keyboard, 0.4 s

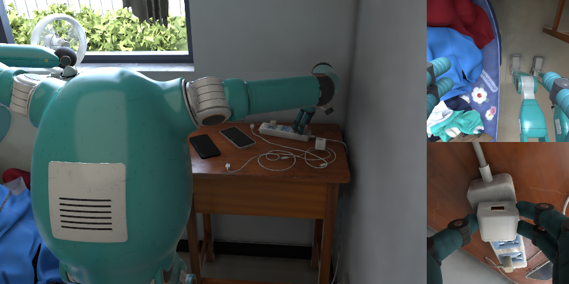R 290 793 1466, -22 96 16, -58 0 -81, 34, tips 0 -25 145, 12 26 146, -12 25 146. L -505 693 1393, 0 100 0, 99 0 -12, 95, tips 0 57 146, 12 -56 146, -12 -56 146. Base. Camera 1585, -3 50 87, 100 5 0

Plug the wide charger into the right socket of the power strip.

R> a1 r27 w1 i1 q3 l4 x15
